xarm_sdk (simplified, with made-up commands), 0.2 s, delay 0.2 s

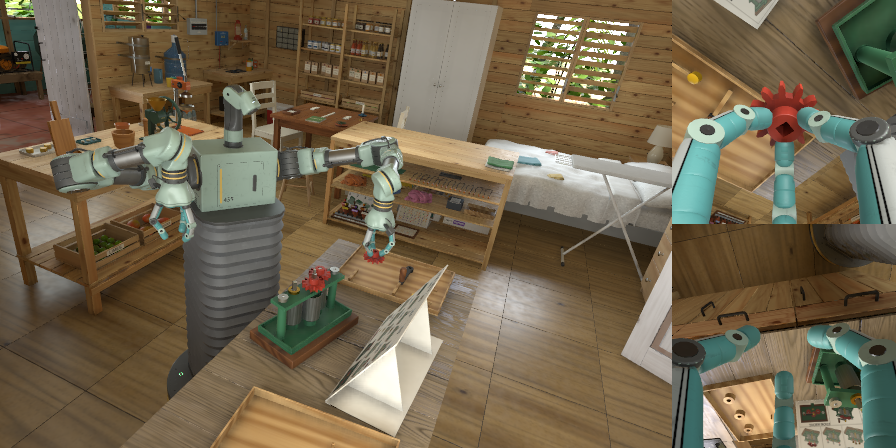R 408 -281 327, 1 0 -100, 7 100 0, 46, tips 0 -31 147, 27 15 147, -27 16 146. L 519 303 222, 0 0 -100, 25 -97 -1, 24, tips 0 21 146, 17 -10 146, -17 -9 146. Base. Camera 1513 -505 910, -76 49 -43, 50 86 10
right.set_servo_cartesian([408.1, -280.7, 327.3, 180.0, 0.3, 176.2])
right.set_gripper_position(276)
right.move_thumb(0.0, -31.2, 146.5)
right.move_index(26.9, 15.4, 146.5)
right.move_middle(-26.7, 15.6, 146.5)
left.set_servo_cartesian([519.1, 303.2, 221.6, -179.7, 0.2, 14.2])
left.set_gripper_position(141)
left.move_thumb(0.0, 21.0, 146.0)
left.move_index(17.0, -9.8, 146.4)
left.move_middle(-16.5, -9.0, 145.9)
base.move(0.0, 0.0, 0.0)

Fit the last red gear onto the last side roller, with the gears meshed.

right.set_servo_cartesian([408.2, -281.3, 327.1, 179.9, 0.3, 176.2])
right.set_gripper_position(275)
right.move_thumb(0.0, -31.3, 146.5)
right.move_index(27.0, 15.4, 146.5)
right.move_middle(-26.7, 15.9, 146.4)
left.set_servo_cartesian([536.4, 171.1, 266.1, -180.1, 0.0, 0.1])
left.set_gripper_position(52)
left.move_thumb(0.0, 6.5, 139.5)
left.move_index(-3.3, 2.5, 135.0)
left.move_middle(2.0, 0.7, 135.6)
base.move(0.0, -0.2, 0.0)
